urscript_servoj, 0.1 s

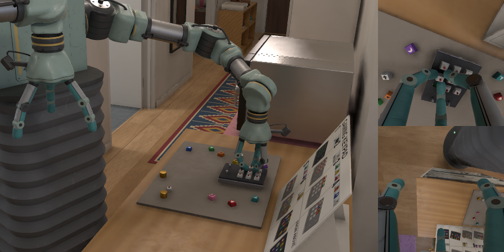R joints 109 39 -89 130 -106 111 146, 353 -144 320, 0 0 -100, 0 100 0, 142, tips 0 -82 147, 71 41 147, -71 41 147. L joints 65 62 -83 86 -126 87 -16, 475 442 43, 0 0 -100, 96 -27 0, 15, tips 0 15 146, 13 -7 146, -15 -8 146. Torso joints 502. Base. Camera 1136 -648 690, -59 71 -38, 76 65 4
servoj([1.8952, 0.6807, -1.5458, 2.2721, -1.8572, 1.9287, 2.5429]) # right
rq_move(0) # right
set_thumb([0.000, -0.082, 0.147]) # right
set_index([0.071, 0.041, 0.147]) # right
set_middle([-0.071, 0.041, 0.147]) # right
servoj([1.1263, 1.0894, -1.4525, 1.5050, -2.2014, 1.5186, -0.2876]) # left
rq_move(228) # left
set_thumb([0.000, 0.015, 0.146]) # left
set_index([0.013, -0.007, 0.146]) # left
set_middle([-0.015, -0.008, 0.146]) # left
set_torso([0.502])
set_base([0.000, 0.000, 0.0000])

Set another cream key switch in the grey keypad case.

servoj([1.8951, 0.6799, -1.5463, 2.2707, -1.8573, 1.9287, 2.5420]) # right
servoj([1.1254, 1.0880, -1.4529, 1.5010, -2.2010, 1.5176, -0.2891]) # left
rq_move(220) # left
set_thumb([0.000, 0.018, 0.146]) # left
set_index([0.014, -0.008, 0.146]) # left
set_middle([-0.016, -0.009, 0.146]) # left
set_base([0.000, 0.000, 0.0002])
